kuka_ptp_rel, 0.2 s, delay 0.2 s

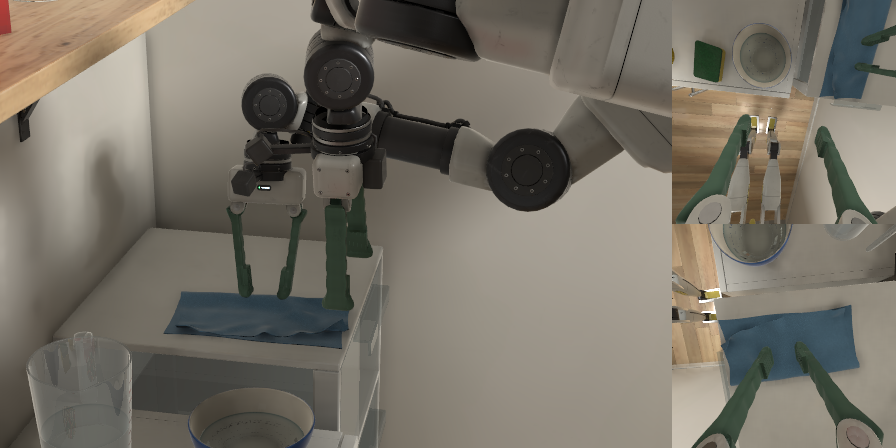R joints 65 -7 17 61 -23 -107 -79, 690 -234 930, -1 18 -98, 100 7 0, 35. L joints 121 -3 -106 76 -69 17 169, 545 -48 1049, -3 -12 -99, -3 -99 12, 101. Torso joints 522. Camera 351 1103 1582, 16 -91 -38, -98 -18 1

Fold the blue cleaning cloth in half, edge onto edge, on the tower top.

R: PTP_REL {A1 -0.26, A2 0.43, A3 -2.15, A4 0.01, A5 6.21, A6 0.40, A7 -4.72}
L: PTP_REL {A1 -0.11, A2 -0.43, A3 -0.23, A4 -0.87, A5 -0.01, A6 0.39, A7 -0.40}
L: GRIP(53.8)
